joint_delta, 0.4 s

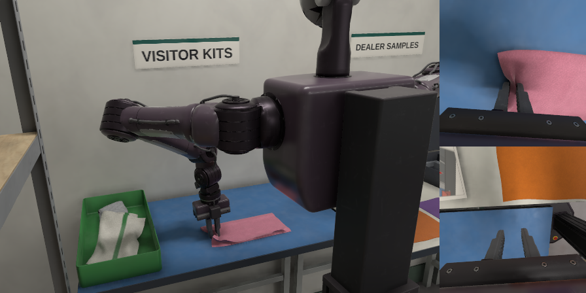R joints 117 73 -127 138 -77 -4 64, 311 -269 131, 0 0 -100, -100 4 0, 30. L joints 90 46 -122 116 -57 -12 -26, 366 173 13, 0 -7 -100, -3 -100 7, 13. Torso joints 746. Base. Camera -578 525 628, 88 -36 -30, -38 -92 -3

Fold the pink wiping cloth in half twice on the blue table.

R501501500499499501499500 L488519502500534507473494 B500500500
